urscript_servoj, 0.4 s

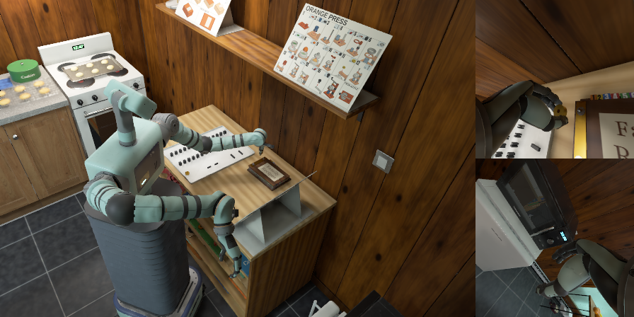R joints 123 61 -117 95 113 -98 111, 533 -297 398, -16 -25 -95, 82 -57 1, 55, tips 13 6 105, 18 73 105, 4 74 106. L joints 18 36 23 72 27 -112 108, 386 647 97, 0 0 -100, 18 -98 0, 17, tips 14 -23 105, 20 -54 105, 6 -53 105. Torso joints 339. Base. Camera 742 -889 1391, -23 72 -65, 94 33 3
servoj([2.1415, 1.0631, -2.0463, 1.6548, 1.9673, -1.7051, 1.9424]) # right
rq_move(82) # right
set_thumb([0.013, 0.006, 0.105]) # right
set_index([0.018, 0.073, 0.105]) # right
set_middle([0.004, 0.074, 0.106]) # right
servoj([0.3163, 0.6361, 0.3961, 1.2615, 0.4711, -1.9477, 1.8927]) # left
rq_move(200) # left
set_thumb([0.014, -0.023, 0.105]) # left
set_index([0.020, -0.054, 0.105]) # left
set_middle([0.006, -0.053, 0.105]) # left
set_torso([0.339])
set_base([0.000, 0.000, 0.0000])

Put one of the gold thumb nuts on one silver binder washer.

servoj([2.1427, 1.0641, -2.0467, 1.6567, 1.9681, -1.7058, 1.9433]) # right
rq_move(81) # right
servoj([0.4105, 0.6461, 0.3575, 1.1105, 0.4116, -1.8963, 1.9361]) # left
rq_move(247) # left
set_thumb([0.014, -0.034, 0.102]) # left
set_index([0.020, -0.049, 0.103]) # left
set_middle([0.005, -0.048, 0.104]) # left
set_base([0.000, 0.000, -0.0003])
